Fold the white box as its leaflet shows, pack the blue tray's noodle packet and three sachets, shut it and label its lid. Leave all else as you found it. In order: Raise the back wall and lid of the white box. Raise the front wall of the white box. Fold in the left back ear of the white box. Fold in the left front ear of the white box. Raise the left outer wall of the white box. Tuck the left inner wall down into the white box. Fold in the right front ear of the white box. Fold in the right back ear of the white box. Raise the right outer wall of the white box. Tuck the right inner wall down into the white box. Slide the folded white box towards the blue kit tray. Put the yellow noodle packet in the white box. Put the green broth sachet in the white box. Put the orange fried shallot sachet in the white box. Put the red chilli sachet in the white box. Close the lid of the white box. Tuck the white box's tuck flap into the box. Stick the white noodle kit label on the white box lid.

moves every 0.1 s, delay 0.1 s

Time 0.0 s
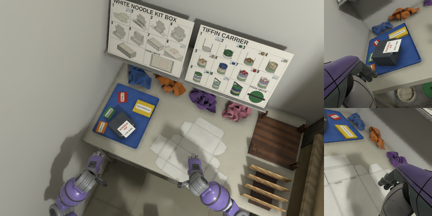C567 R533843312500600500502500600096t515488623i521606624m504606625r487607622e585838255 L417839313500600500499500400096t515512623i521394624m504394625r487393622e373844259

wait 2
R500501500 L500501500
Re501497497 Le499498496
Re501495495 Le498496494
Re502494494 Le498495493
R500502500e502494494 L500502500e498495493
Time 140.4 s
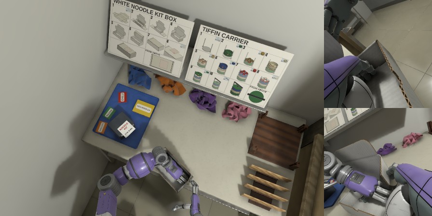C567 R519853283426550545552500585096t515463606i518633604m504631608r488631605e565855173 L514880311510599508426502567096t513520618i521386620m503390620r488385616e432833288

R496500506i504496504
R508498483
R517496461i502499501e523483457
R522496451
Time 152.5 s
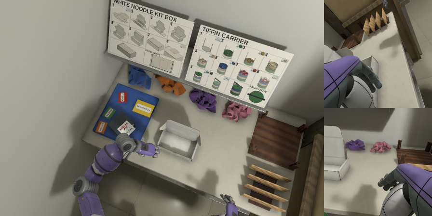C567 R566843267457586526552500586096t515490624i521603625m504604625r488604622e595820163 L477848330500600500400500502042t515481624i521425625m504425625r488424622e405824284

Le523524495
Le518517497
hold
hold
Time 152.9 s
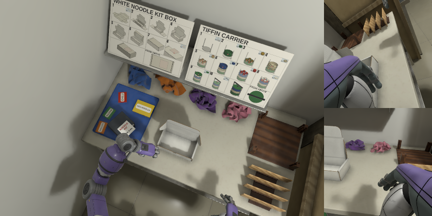C567 R566843267457586526552500586096t515490624i521603625m504604625r488604622e595820163 L477849330500600500400500502042t515481624i521425625m504425625r488424622e414833282

hold
hold
B502501500
B507505502
B516512504
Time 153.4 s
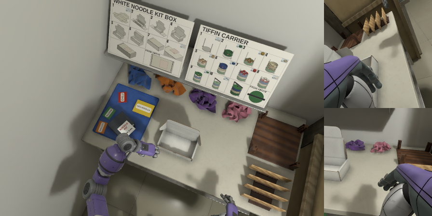C567 R566842267457586526552500586096t515490624i521603625m504604625r488604622e595820163 L477848331500600501400500502042t515481624i521425625m504425625r488424622e414833282

B526519507
B535525509
B541530510
B545532511
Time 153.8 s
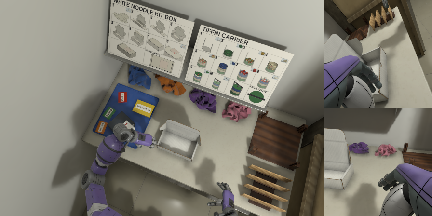C567 R562842281457586526550500587096t515490624i521603625m504604625r488604622e594820178 L473848343500600501400500500042t515481624i521425625m504425625r488424622e411833294

B546533511
B545533511
B543532511
B538528510
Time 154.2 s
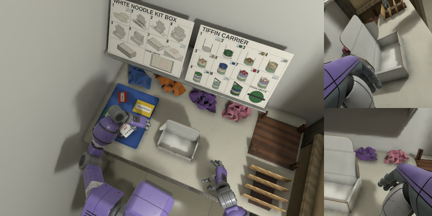C567 R555843313456586524547500588096t515490624i521603625m504604625r488604622e591820207 L464849371500600500400500496042t515481624i521425625m504425625r488424622e404833316

B531522508
B523516506
B514510503
hold
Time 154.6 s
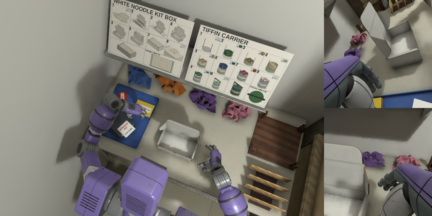C567 R550843330455587522545500589096t515490624i521603625m504604625r488604622e589820227 L457849386500600500400500494042t515481624i521425625m504425625r488424622e399833332

hold
hold
hold
hold
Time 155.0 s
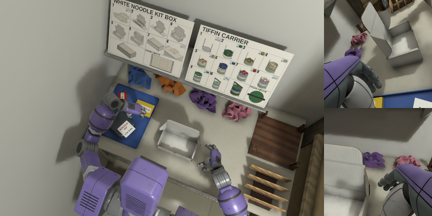C567 R550842330455586523545500589096t515490624i521603625m504604625r488604622e588820229 L458848386500600501400500494042t515481624i521425625m504425625r488424622e398833333

hold
hold
L504503520500512500500t500502500i500498500m500498500r500498500
L507507540500522500500t500508500i500493500m500493500r500493500
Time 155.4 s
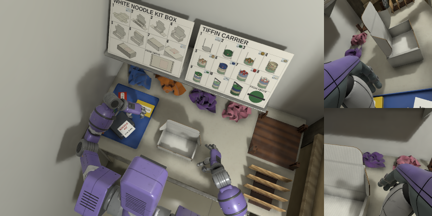C567 R550843330455586523545500589096t515490624i521603625m504604625r488604622e588820229 L457848386500600500400500494042t515481624i521425625m504425625r488424622e398833333

L508509541500523499500t500513500i500487500m500487500r500487500
L507511535500521499500t500517500i500484500m500484500r500484500
L505515527500517500500t500518500i500483500m500483500r500482500
L503529517501510501500t500518499i500483500m500482500r500482500
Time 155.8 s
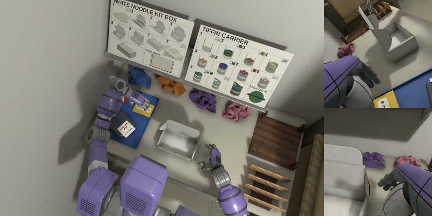C567 R550843330455586523545500589096t515490624i521603625m504604625r488604622e588820229 L460853404501600499404502530071t515496624i521410625m504410625r488409622e414822347

L502537508501505501500t500518497i500483497m500482498r500485497
L501525503501502500500t500517494i500483493m500482494r500483494
Lt500517491i500483490m500484491r500483490
Lt503517489i499486490m500485489r500483489
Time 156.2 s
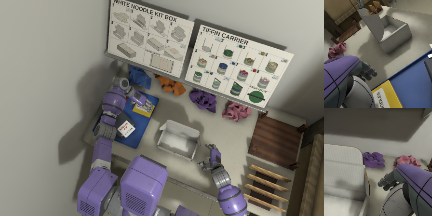C567 R550843330455586523545500589096t515490624i521603625m504604625r488604622e588820229 L461864408501600499407501536096t515518621i521389621m504388622r488388618e423818350

L499500500t499511492i500489492
Lm500494496
Lt498501499i500497498
hold
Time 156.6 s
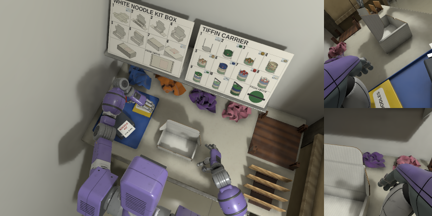C567 R550843330455586523545500589096t515490624i521603625m504604625r488604622e588820229 L461864408501600500407501536096t515531612i521375611m504375613r488374609e422818350

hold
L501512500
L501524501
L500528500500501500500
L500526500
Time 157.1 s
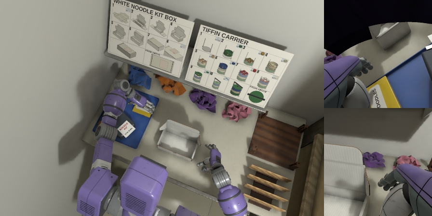C567 R550843330455586523545500589096t515490624i521603625m504604625r488604622e588820229 L461871408501600500407501536096t515531612i521375611m504375613r488374609e424819350

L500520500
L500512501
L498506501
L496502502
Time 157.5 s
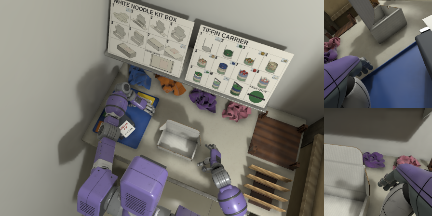C567 R550843330455586523545500589096t515490624i521603625m504604625r488604622e588820229 L461879408501600500407501537096t515531612i521375611m504375613r488374609e428818350

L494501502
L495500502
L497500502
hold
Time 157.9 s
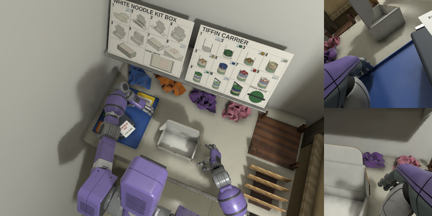C567 R550843330455586523545500589096t515490624i521603625m504604625r488604622e588820229 L459879409501600500407501537096t515531612i521375611m504375613r488374609e428816351

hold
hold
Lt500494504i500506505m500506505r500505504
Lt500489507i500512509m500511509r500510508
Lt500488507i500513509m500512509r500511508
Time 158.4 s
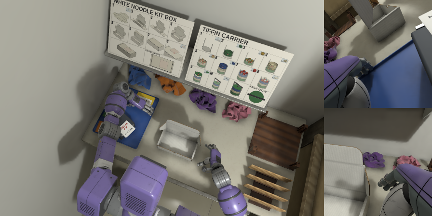C567 R550843330455586523545500589096t515490624i521603625m504604625r488604622e588820229 L459879409501600500407501537096t515529613i521378614m504377615r488377610e429815352

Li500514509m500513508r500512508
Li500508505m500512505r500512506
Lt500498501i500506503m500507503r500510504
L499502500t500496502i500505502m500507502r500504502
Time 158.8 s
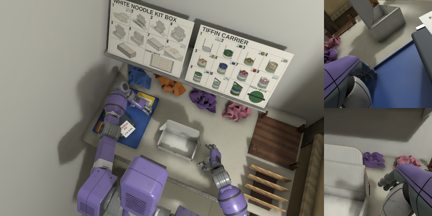C567 R550842330455586523545500589096t515490624i521603625m504604625r488604622e588820229 L459879409501600500407501537096t515518620i521392623m504390624r488391620e429815352

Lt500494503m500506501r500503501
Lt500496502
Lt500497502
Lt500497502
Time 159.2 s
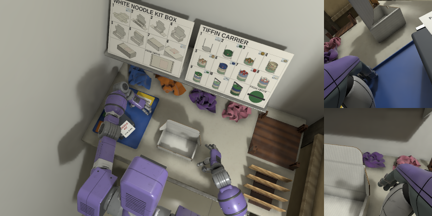C567 R550843330455586523545500589096t515490624i521603625m504604625r488604622e588820229 L459879409502600500407502537096t515514622i521397625m504392624r488395622e429815352

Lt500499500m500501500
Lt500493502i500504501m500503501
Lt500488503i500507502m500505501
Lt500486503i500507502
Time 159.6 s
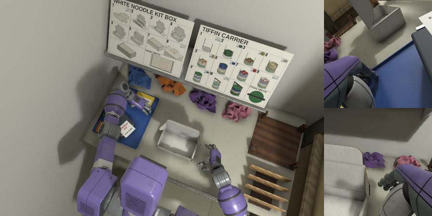C567 R550843330455586523545500589096t515490624i521603625m504604625r488604622e588820229 L459879409502600500407502537096t515511623i521400626m504392624r488396622e429815352

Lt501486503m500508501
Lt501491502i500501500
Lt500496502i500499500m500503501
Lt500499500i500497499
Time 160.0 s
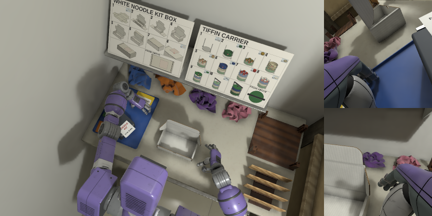C567 R550842330455586523545500589096t515490624i521603625m504604625r488604622e588820229 L459878409501600500407501537088t515504625i521404627m504397625r488396622e429815352

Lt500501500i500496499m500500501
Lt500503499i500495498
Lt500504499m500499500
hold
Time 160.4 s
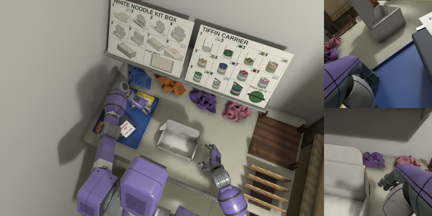C567 R550842330455586523545500589096t515490624i521603625m504604625r488604622e588820229 L459878409502600500407502537090t515504625i521401626m504398625r488396622e429815352

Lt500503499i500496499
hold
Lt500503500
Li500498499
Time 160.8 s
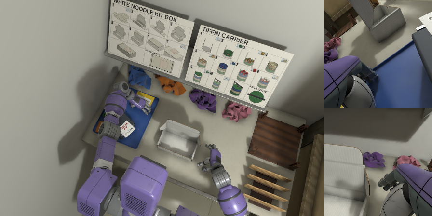C567 R550842330455586523545500589096t515490624i521603625m504604625r488604622e588820229 L459878409502600500407502537092t515506624i521399626m504398625r488396622e429815352

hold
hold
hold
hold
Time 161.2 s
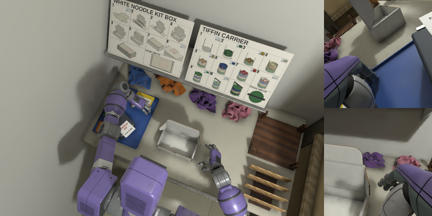C567 R550842330455586523545500589096t515490624i521603625m504604625r488604622e588820229 L459878409502600500407502537093t515508624i521401626m504398625r488396622e429815352

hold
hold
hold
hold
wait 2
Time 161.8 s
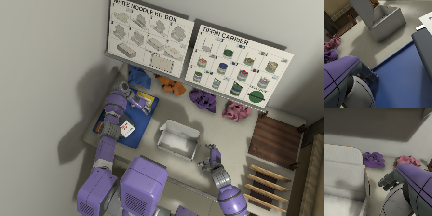C567 R550842330455586523545500589096t515490624i521603625m504604625r488604622e588820229 L459878409502600500407502537094t514509624i521401626m504398625r488396622e429815352

hold
L500498500t501503499i500494498m500497499r500498499
L500491500t500510496i501483493m500489495r500490495
L500479501t500519491i500480491m500483491r500482490
L500472502502500500500t502519489i500480489r500486492
L502475511507500497500t500513492i500486491m500488493r500490494
